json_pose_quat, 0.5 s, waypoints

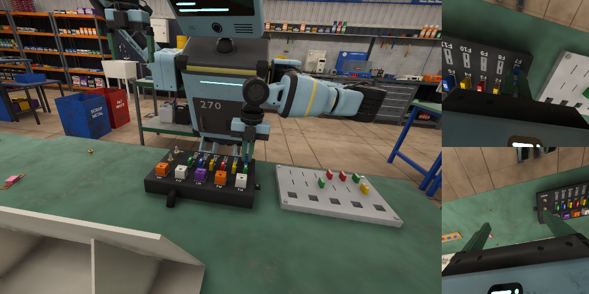R 350 -253 335, 0 0 -100, 0 100 0, 110. L 410 133 68, 0 0 -100, 0 100 0, 8. Base. Camera 969 126 371, -89 -12 -44, -17 98 6
{"right": {"position": [0.350, -0.253, 0.335], "rotation": [0.000, 0.000, 1.000, 0.000], "gripper": 0.110}, "left": {"position": [0.410, 0.133, 0.068], "rotation": [0.000, 0.002, -1.000, -0.002], "gripper": 0.008}, "base": [0.000, 0.000, 0.000]}

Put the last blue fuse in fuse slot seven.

{"left": {"position": [0.410, 0.133, 0.053], "rotation": [0.001, 0.002, -1.000, -0.001], "gripper": 0.000}}
